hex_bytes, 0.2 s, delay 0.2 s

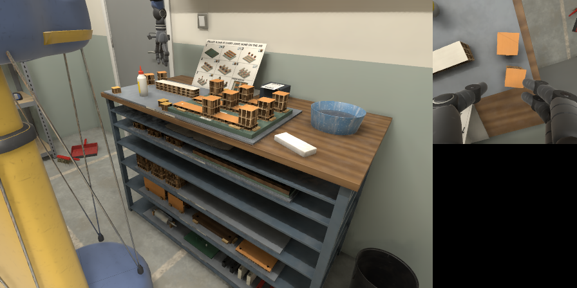R -326 248 1574, -1 100 -2, -48 1 88, 70, tips 0 -47 176, 15 45 178, -15 46 178. Base. Camera 1267, 0 46 89, 100 -1 0

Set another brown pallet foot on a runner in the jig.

8098098438008008008A68008008008008008008008008007FF802803
